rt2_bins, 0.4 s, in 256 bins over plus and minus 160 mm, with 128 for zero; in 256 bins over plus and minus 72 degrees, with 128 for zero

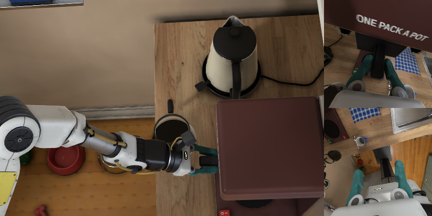R 465 8 454, 0 0 -100, 0 -100 0, 72. L 535 380 249, 89 0 -46, 0 -100 0, 23. Camera 504 64 1439, -6 36 -93, 100 -2 -8

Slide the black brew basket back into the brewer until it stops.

0 128 128 128 128 128 128 0 130 128 127 128 128 128 201
